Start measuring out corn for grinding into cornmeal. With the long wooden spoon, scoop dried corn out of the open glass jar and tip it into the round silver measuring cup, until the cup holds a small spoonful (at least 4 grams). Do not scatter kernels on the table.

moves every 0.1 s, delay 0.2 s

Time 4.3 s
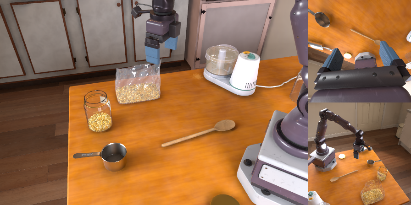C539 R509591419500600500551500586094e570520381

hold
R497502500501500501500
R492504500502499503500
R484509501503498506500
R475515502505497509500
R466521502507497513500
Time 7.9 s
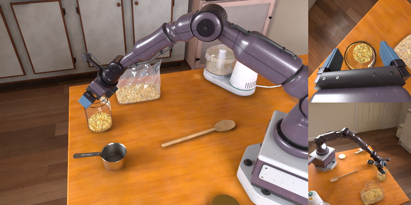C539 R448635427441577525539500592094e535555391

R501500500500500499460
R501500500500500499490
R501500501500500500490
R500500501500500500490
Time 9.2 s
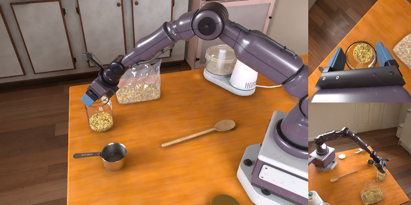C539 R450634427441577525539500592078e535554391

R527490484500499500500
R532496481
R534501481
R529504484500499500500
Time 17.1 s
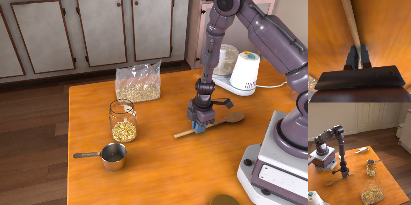C539 R543665417500600500539500408011e548543400

R482464496497494510500
R476462494495492512500
R470461493494491513500
R467460492492491514500
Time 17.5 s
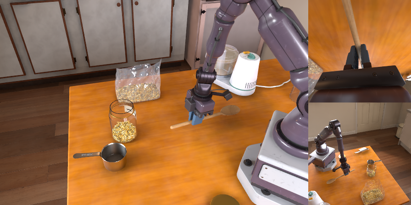C539 R538653416490599498544502410011e555533394

R467460492491491514500
R467461492491491513500
R468462492491491513500
R468463492490490513500
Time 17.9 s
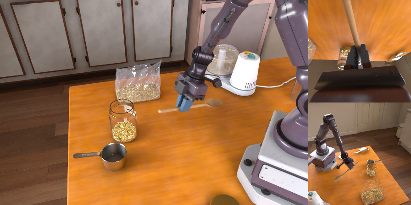C539 R524635412471594484556503417011e564525390

R468464492489490512500
R467464491489491511500
R467465490489491511500
R468466490488491511500
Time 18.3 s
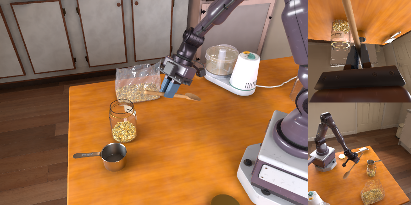C539 R510619409458584465567503425011e568523389

R468467490487491511500
R468467490487491511500
R469468491487491510500
R469469492487491509500
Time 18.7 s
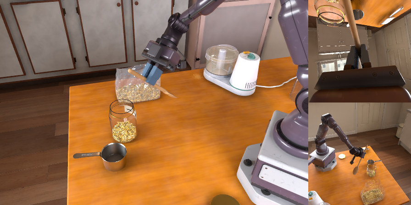C539 R496603404452568445576502435011e566526392

R470470492487491509500
R471472492486491509500
R473475492486491508500
R476480493488492506500
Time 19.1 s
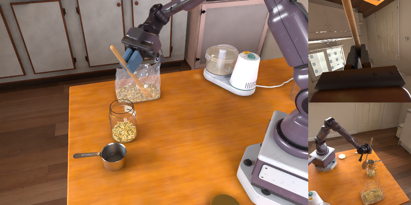C539 R482590400453549427584501446011e560532397

R479486494489493505500
R486492496492495504500
R492496498495498503500
R496498499498499501500
